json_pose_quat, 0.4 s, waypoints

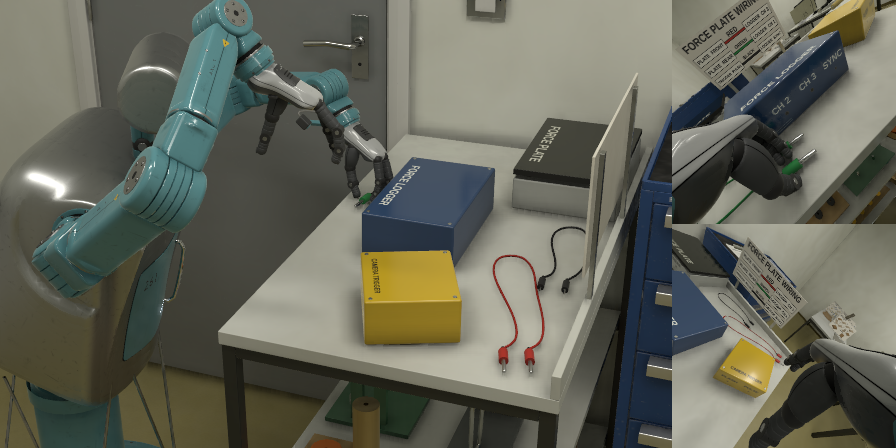R 493 -119 298, 0 0 -100, 100 0 0, 96, tips 15 -12 123, 21 106 124, 4 106 125. L 499 355 19, -1 -12 -99, -95 31 -3, 25, tips 15 -27 124, 21 -67 125, 4 -67 125. Base. Camera 902 -1639 929, -20 88 -43, 98 22 -2
{"right": {"position": [0.493, -0.119, 0.298], "rotation": [0.000, 0.707, 0.707, 0.000], "gripper": 0.096, "thumb": [0.015, -0.012, 0.123], "index": [0.021, 0.106, 0.124], "middle": [0.004, 0.106, 0.125]}, "left": {"position": [0.499, 0.355, 0.019], "rotation": [0.038, 0.587, -0.808, 0.046], "gripper": 0.025, "thumb": [0.015, -0.027, 0.124], "index": [0.021, -0.067, 0.125], "middle": [0.004, -0.067, 0.125]}, "base": [0.000, 0.000, 0.000]}

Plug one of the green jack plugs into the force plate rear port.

{"left": {"position": [0.499, 0.355, 0.017], "rotation": [0.040, 0.587, -0.808, 0.045], "gripper": 0.016, "thumb": [0.015, -0.032, 0.124], "index": [0.021, -0.062, 0.125], "middle": [0.004, -0.063, 0.125]}}
